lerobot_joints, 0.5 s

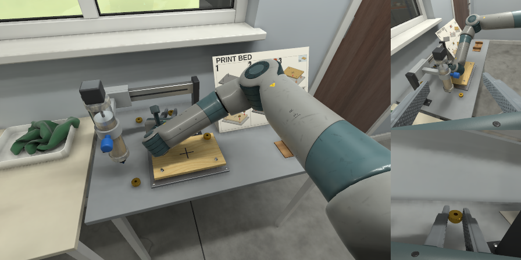R joints 87 10 -122 95 16 -92 -58, 779 -72 58, 91 -28 -30, -28 -96 5, 27. L joints 23 66 29 130 -54 82 -10, 402 311 391, 37 -82 -44, -91 -41 0, 110. Torso joints 603. Base. Head -14 44. Camera 135 -17 572, 70 -17 -70, -24 -97 0
{"right_j1.pos": 87.4, "right_j2.pos": 9.7, "right_j3.pos": -122.1, "right_j4.pos": 94.6, "right_j5.pos": 16.5, "right_j6.pos": -92.2, "right_j7.pos": -58.0, "right_grip.pos": 21, "left_j1.pos": 23.3, "left_j2.pos": 66.4, "left_j3.pos": 29.4, "left_j4.pos": 129.6, "left_j5.pos": -54.4, "left_j6.pos": 82.3, "left_j7.pos": -9.8, "left_grip.pos": 86, "t1.pos": 602.6, "forward.pos": 0.0, "left.pos": 0.0, "turn_left.pos": 0.0, "pan.pos": -13.9, "tilt.pos": 43.9}

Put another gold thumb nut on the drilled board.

{"right_j1.pos": 99.8, "right_j2.pos": 23.9, "right_j3.pos": -124.7, "right_j4.pos": 123.0, "right_j5.pos": 17.6, "right_j6.pos": -81.1, "right_j7.pos": -65.6, "right_grip.pos": 0, "left_j1.pos": 23.3, "left_j2.pos": 66.3, "left_j3.pos": 29.4, "left_j4.pos": 129.5, "left_j5.pos": -54.5, "left_j6.pos": 82.4, "left_j7.pos": -9.8, "left_grip.pos": 86, "t1.pos": 603.1, "forward.pos": 0.0, "left.pos": -0.1, "turn_left.pos": 0.0, "pan.pos": -13.9, "tilt.pos": 43.9}
